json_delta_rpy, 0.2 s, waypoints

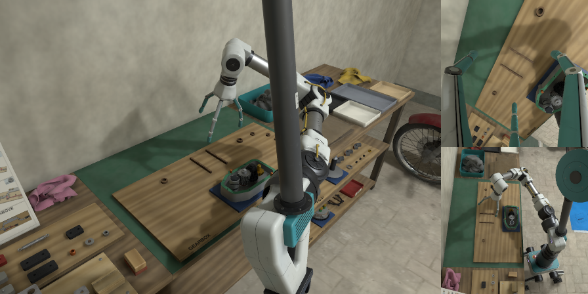R 508 -380 200, 23 -5 -97, -95 22 -24, 175, tips 0 -97 199, 83 48 200, -83 48 199. Base. Camera -107 584 872, 43 -70 -56, -84 -54 3

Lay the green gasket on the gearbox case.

{"done": true}
